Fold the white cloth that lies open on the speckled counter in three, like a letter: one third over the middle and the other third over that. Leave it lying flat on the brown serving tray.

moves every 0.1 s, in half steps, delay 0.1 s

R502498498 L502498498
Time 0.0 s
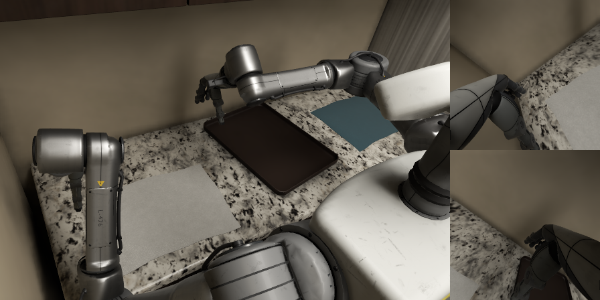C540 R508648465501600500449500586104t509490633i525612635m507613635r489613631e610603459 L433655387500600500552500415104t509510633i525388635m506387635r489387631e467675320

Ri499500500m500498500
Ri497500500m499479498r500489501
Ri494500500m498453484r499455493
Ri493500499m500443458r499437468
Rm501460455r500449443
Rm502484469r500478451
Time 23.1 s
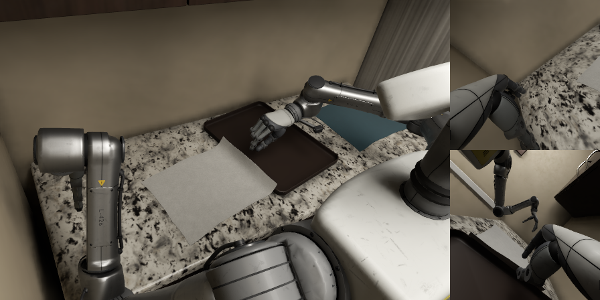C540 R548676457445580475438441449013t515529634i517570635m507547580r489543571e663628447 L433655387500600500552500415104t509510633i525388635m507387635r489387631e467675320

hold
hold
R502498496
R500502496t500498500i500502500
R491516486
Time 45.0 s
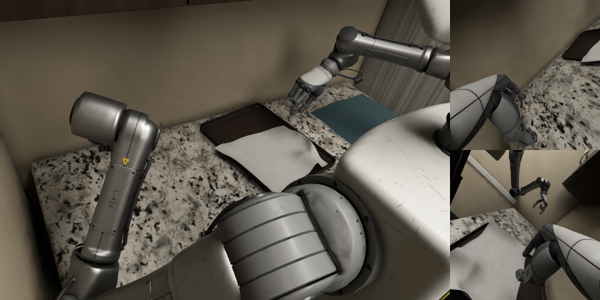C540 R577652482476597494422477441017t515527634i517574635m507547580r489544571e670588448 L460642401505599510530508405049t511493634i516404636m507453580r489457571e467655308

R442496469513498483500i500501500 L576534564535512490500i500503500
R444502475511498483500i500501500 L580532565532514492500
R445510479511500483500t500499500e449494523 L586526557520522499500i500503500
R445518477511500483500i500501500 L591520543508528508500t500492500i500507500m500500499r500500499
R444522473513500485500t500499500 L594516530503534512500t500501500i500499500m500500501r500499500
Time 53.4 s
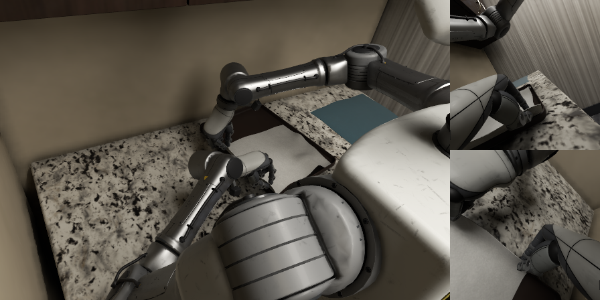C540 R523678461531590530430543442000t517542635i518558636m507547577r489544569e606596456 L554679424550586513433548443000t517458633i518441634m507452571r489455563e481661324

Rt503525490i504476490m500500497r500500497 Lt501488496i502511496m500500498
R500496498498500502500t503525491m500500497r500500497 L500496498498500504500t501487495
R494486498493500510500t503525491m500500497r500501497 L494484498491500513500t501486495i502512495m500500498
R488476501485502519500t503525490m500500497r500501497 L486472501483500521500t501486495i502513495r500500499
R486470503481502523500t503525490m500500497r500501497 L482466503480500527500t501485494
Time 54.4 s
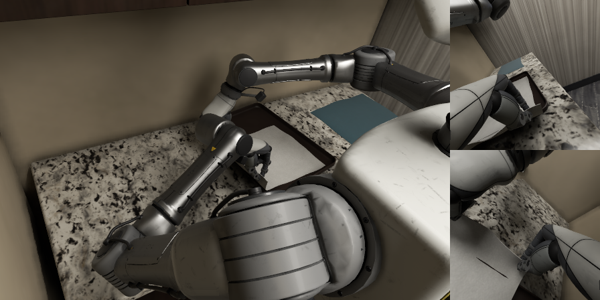C540 R515671461509599512423514437000t517542636i518558636m507548568r489546560e612598456 L546671424523597492424513436000t517458634i518442634m507452568r489454560e473650340

R450482473483500521500t503525490 L452480475476502529500t502482493
R439484460481500521500t503525490 L442480465474502532500t502482493
R433486454481500523500t503525490 L433482458474500532500t502482493
R433484452481502523500t503525490 L431482454474500532500t502482493
R439482448483500523500t503525490e467530482 L433482450474502530500t502482493
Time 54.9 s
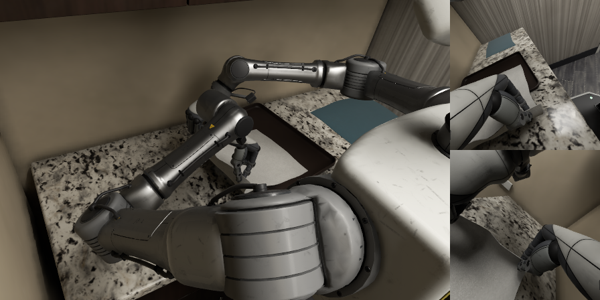C540 R498666451487599494423486437000t517542636i518558636m507548567r489546560e605607453 L529666415494595468426474437000t517458634i518442634m507452568r489453560e462635349

R441478447483500523500t503525490e467526482 L437482450476502529500t502482493e463446512
R449478455485500521500t503525490 L449484457476500529500t502482493e463434520
R460482464487502517500t503525490 L462486466476500527500t502482493e470430530
R479490481t503525490 L481492481485500517500t502482493e485454523
R496496492496500504500t503525490 L496496492t502482493
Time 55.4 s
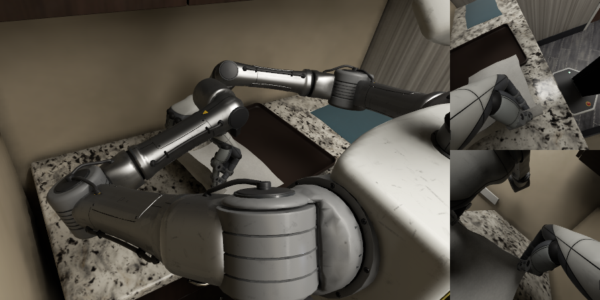C540 R484662440471594481427466441000t517542636i518558636m507548567r489546560e600612449 L514662404471582450437445446000t517458634i518442634m507452568r489453560e454621353

Rt503525490 Lt502482493
Rt503525490 Lt502482493
Rt503525490 Lt502482493
Rt503525490 Lt502482493
Rt503525490 Lt502482493
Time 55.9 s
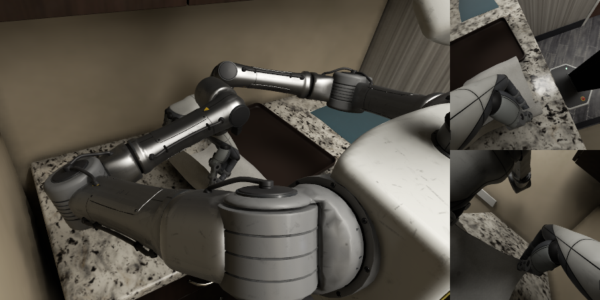C540 R484661440470593480427464441000t517542636i518558636m507548567r489546560e600612449 L514662403470581449437444446000t517458634i518442634m507452568r489453560e454621353

Rt503525490 Lt502482493
Rt503525490 Lt502482493
Rt503525490 Lt502482493
Rt503525490 Lt502482493
R504502500498500504500t503525490 L502504498t502482493e500494506
R508510504494500508500t503525490 L506510500t502482493e498490508
R519518511491500511500t503525490 L517516509t502482493e503486516
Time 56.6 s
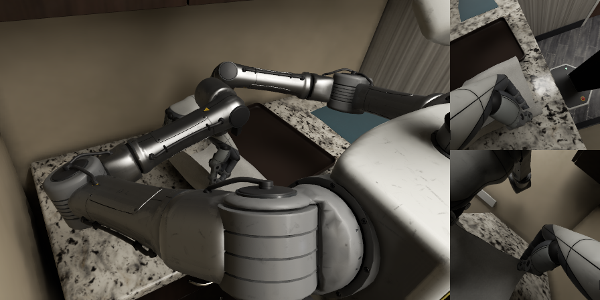C540 R484662440469593479428462442000t517542636i518558636m507548567r489546560e600613449 L514662403470581449437444447000t517458634i518442634m507452568r489453560e454620353

R531522522491500511500t503525490 L529520520502500498500t502482493e516492525
R546528535491500511500t503525490 L544524533504500496500t502482493
R555532543491500511500t503525490 L552528539504500496500t502482493
R557538545492500508500t503525490 L555536541504500496500t502482493
R553544543496500506500t503525490 L552546539506500494500t502482493
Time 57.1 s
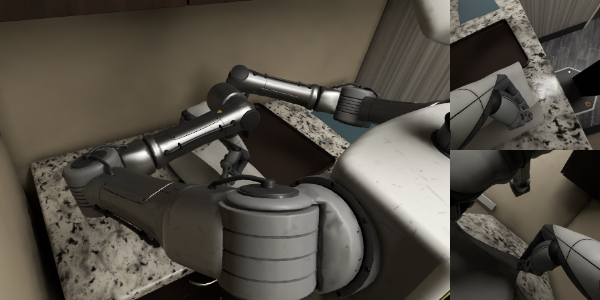C540 R495670449459587471432450446000t517542636i518558636m507548567r489546560e609624446 L525670412473582450436446446000t517458634i518442634m507452568r489453560e462622361

R544548535t503525490 L546550531508500494500t502482493
R534548528t503525490 L537548524508500494500t502482493
R525540519t503525490 L527540516t502482493
R517530511t503525490 L517530509t502482493
R510516505t503525490 L508516504t502482493
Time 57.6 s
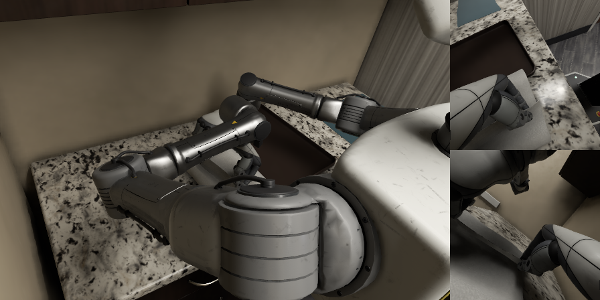C540 R503682457458586470433449446000t517542636i518558636m507548567r489546560e610628443 L534682419476585453434450444000t517458634i518442634m507452568r489453560e470628364

Rt503525490 L502506498t502482493
Rt503525490 Lt502482493
Rt503525490 Lt502482493
Rt503525490 Lt502482493
Rt503525490 Lt502482493
R500498496t503525490 Lt502482493
R498498496t503525490 L498500498t502482493
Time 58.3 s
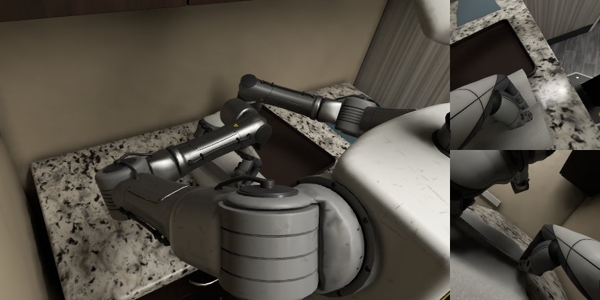C540 R504683457458586471433449446000t517542636i518558636m507548567r489546560e610629443 L534683419476585454433451444000t517458634i518442634m507452568r489453560e470628364

Rt503525490 Lt502482493
Rt503525490 Lt502482493
Rt503525490 Lt502482493
Rt503525490 Lt502482493
R500492494t503525490e494492504 L498490496t502482493
R495474490t503525490e501486510 L494472492t502482493
R487460487500500500500t503525490 L485462487t502482493
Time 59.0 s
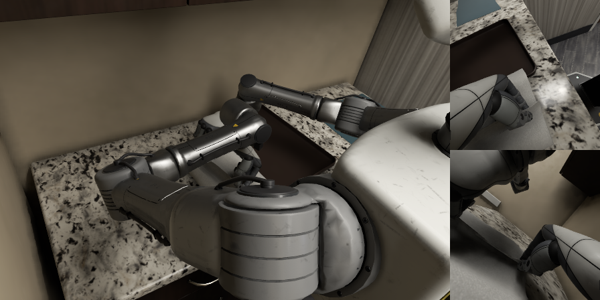C540 R503682457458586471433449446000t517542636i518558636m507548567r489546560e611627444 L534682419476585454433451444000t517458634i518442634m507452568r489453560e469627364

R474462475t503525490 L475462477t502482493
R464474466t503525490 L464474470t502482493
R458488462t503525490 L458492464t502482493
R462502466t503525490 L460508466t502482493
R473518476t503525490 L473520476t502482493
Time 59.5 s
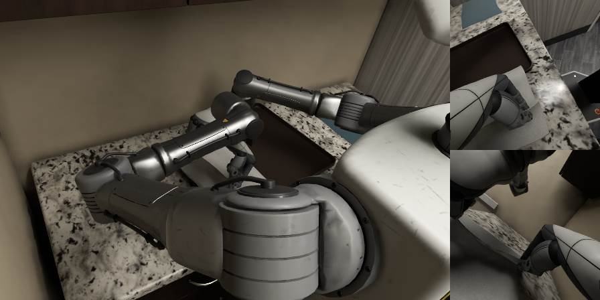C540 R495676450459586470433449446000t517542636i518558636m507548567r489546560e607627444 L526676413476586454433451444000t517458634i518442634m507452568r489453560e461626357

R487528487t503525490 L485528485t502482493
R500530496t503525490 L498532494t502482493
R506526500t503525490e486504493 L504528500t502482493
R504514500t503525490 L506514502t502482493
Rt503525490 Lt502482493
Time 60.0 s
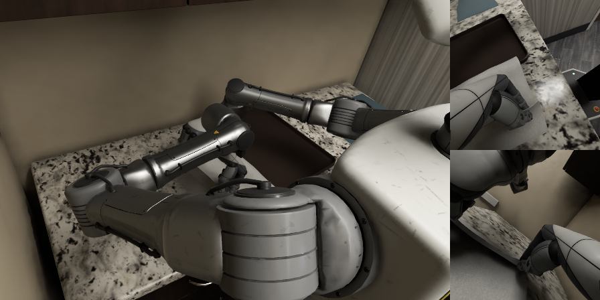C540 R493682448458586470433449446000t517542636i518558636m507548567r489546560e603629441 L523683410476585454433451444000t517458634i518442634m507452568r489453560e461628354

Rt503525490 Lt502482493
Rt503525490 Lt502482493
Rt503525490 Lt502482493
Rt503525490 L500500498t502482493
Rt503524491i504478491m500500501 L500498496t502483494i503514494r500501500
R500496494t501514495i502487495m500499505r500499504 L498496494t500491497i501507497m500501503r500502503
Rt501507498i501495498m500498508r500497507 L498494494t500501499i500498500m499501508r500501506
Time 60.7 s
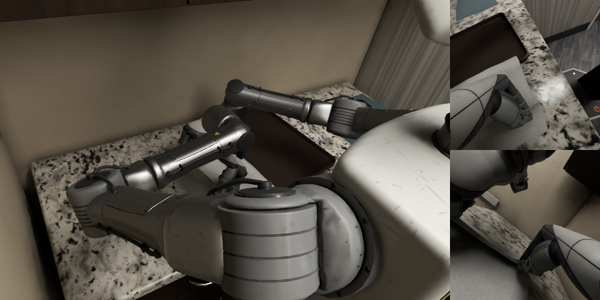C540 R493683448458586470433449446000t517542636i518558636m507548569r489546561e603629441 L523683410476585454433451444000t517458634i518442634m507452569r489454561e461628354

R502496496t500498499i500503499m500500507r500498506 L502494498t498509501i498490501r500503508
R506494502t500501499i500500499m500500507r500499506 L506494502t499506501i499493502r500502507
R510492505t500497499i500503499m500500502r500500505 L510494505t499508501i499492501m500500502r500501505
R517492509t500498500i500502500m500500502 L517494511t499503500i499497500m500500502
R523494513t499495500i499505500m500500502 L523494515500500502500t499505500i499495500m500500502
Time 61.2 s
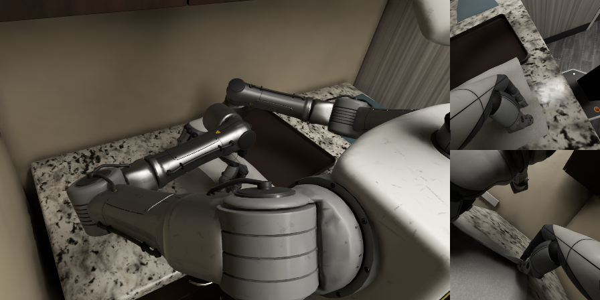C540 R494682449458586471433449446000t517540634i518561635m507547578r489544571e605628442 L525682412476585454434451444008t516467634i517432635m507453577r489456571e462628356

R531492518t499493500i499507500 L531494520t499507500i500493500m500500502
R540492528t499490500i499510500 L540494528t499506500i500494500m500500502
R544492531t498490500i499511500 L544494529
R538496528 L538496526500500500500m500500501
R527500518 L525498519
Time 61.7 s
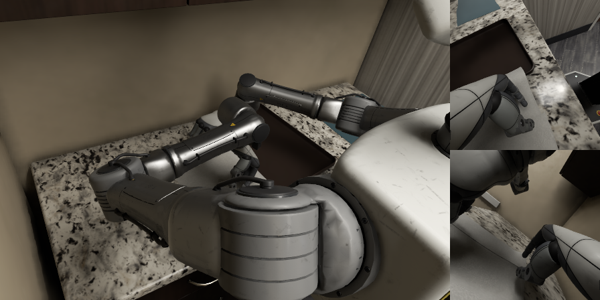C540 R504681456458586471433449446016t515528634i516574635m507547580r489544571e611628444 L534681419475585453434450444018t515473634i517426635m507453580r489456571e470628364

R512500507 L510500507
L502498500
L500498496
hold
R500502496 L500502498
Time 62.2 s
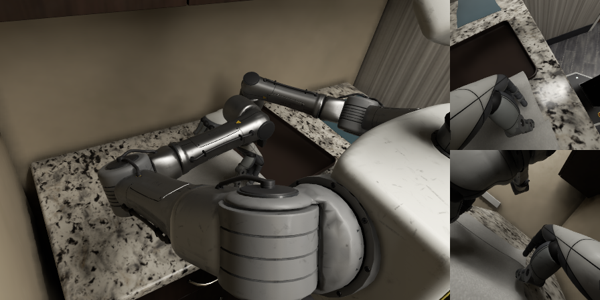C540 R505681458458586470433449446018t515527634i516575635m507547580r489544571e612628444 L535681420475585453434450444018t515473634i517426635m507453580r489456571e471628366

R498512498 L502508498
R498520498e478500495 L502514496
R498518496 L502516496
R498512494 L498514496
R493508490 L492508492
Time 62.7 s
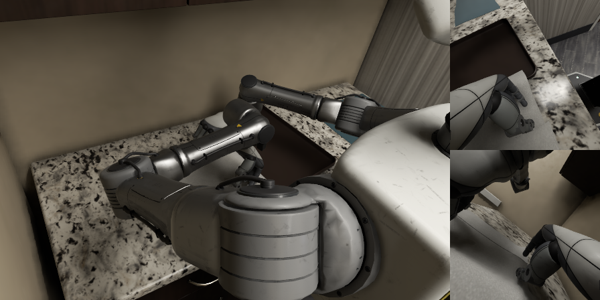C540 R505684458458586470433449446015t515530634i516575635m507547580r489544571e610628443 L536684420475585453434450444018t515473634i517426635m507453580r489456571e472629365

R487506487t499495500 L485504487
R483504483t499493501 L481504485i499497501
R485502483t499492501 L483502487i499496501
R491502488t498492502 L489502491i499495501
Rt498491502 Li499494501
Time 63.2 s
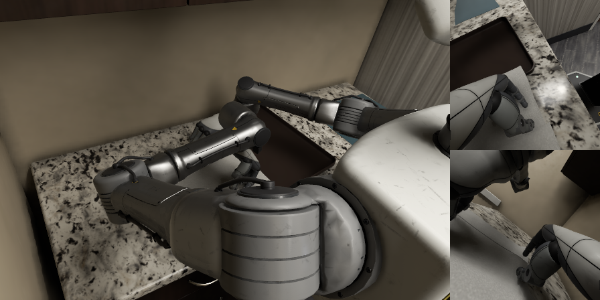C540 R502684455458586471433449446015t515530633i516575635m507547580r489544571e608629443 L533684418476585454434450444017t515473634i517428635m507453580r489456571e470629363

hold
R500506496t498491501 Li499493501
Li498493501
Rt498490501 Li498492501
Rt498490502
Rt498489502 Li499491501
hold
R500504496 L496498498i499490502
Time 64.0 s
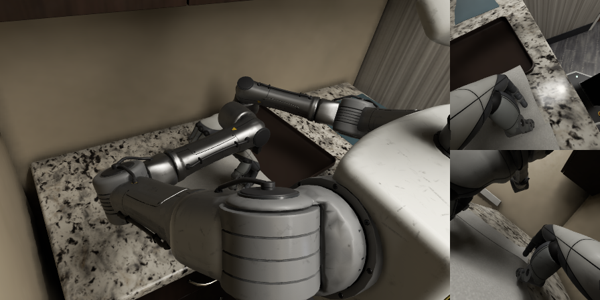C540 R502684455458586471433449446016t515529634i516575635m507547580r489544571e608629442 L533684417476585453434450444017t515473634i516428635m507453580r489456571e470629363

R502488498t498489501 L498484498i498490502
R508470504t498488501 L504466504i498490501
R529450520 L527448520
R552440539t500503500i500501500e539468524 L552442539t500501500i501504499
R573452556t501508499e539468524 L573452554i501506499
